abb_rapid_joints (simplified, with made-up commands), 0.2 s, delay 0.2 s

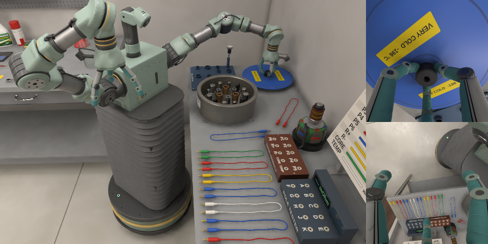R joints 166 51 -117 98 -112 162 66, 290 -317 1233, 0 0 -100, 0 100 0, 142, tips 0 -82 147, 71 41 147, -71 41 147. L joints -39 112 16 62 -90 92 -102, 405 675 889, 0 0 -100, 59 -80 0, 33, tips 0 24 146, 21 -13 146, -21 -13 145. Torso joints 255. Base. Camera 943 -768 1707, -50 60 -63, 78 62 -2
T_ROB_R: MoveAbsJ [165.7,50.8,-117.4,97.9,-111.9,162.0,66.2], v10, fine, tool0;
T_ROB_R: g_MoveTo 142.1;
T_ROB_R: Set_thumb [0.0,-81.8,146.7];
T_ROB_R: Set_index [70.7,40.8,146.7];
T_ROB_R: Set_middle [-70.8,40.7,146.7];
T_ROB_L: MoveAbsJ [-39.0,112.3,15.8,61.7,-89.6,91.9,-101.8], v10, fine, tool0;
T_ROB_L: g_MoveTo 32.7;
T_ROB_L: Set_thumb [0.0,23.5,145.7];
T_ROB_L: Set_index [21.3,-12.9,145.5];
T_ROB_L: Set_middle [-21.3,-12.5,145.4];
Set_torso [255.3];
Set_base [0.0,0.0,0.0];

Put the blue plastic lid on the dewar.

T_ROB_R: Set_index [70.7,40.7,146.8];
T_ROB_L: MoveAbsJ [-38.4,112.6,15.5,61.7,-89.7,92.5,-102.1], v20, fine, tool0;
T_ROB_L: g_MoveTo 17.7;
T_ROB_L: Set_thumb [0.0,-3.4,130.8];
T_ROB_L: Set_index [-10.7,7.1,122.6];
T_ROB_L: Set_middle [10.7,6.5,123.4];
